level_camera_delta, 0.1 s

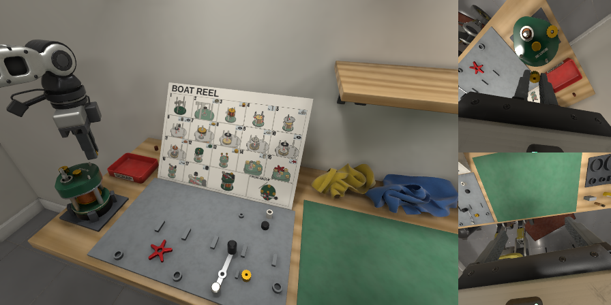R 396 119 159, 0 100 0, 97 0 -23, 110. L -328 307 436, 0 100 0, -36 0 93, 19. Base. Head 13 36. Camera 481, 0 58 81, 100 0 0

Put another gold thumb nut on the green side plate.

R500500500 L477505509500475501481 B500500500
